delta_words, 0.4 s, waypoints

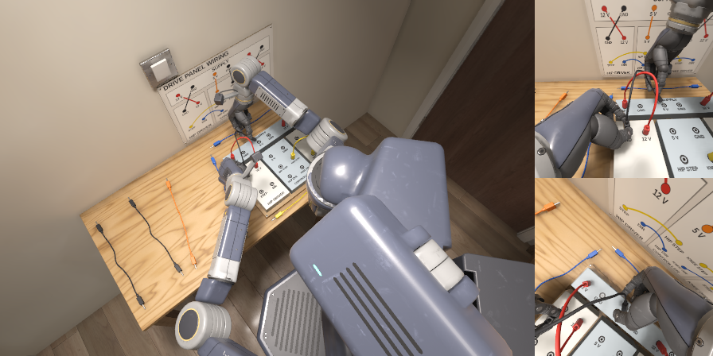R -102 868 609, 31 80 -51, -65 57 51, 14, tips 15 26 124, 15 67 125, 6 43 74, -10 40 66, -22 39 59. L -103 867 482, 34 82 46, 81 0 -59, 2, tips 15 -35 124, 16 -57 126, 6 -45 64, -11 -43 56, -22 -41 51. Base. Camera 957, -3 89 45, 100 3 0

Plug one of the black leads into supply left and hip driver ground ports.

R right 4 down 11 away 9 tipaway 5 cw 10 tipright 10t500500500i499500500m500500500r500500500l500500500 L right 0 close 1t502493498i501509497m500500500r500500500l501500500 B500500500
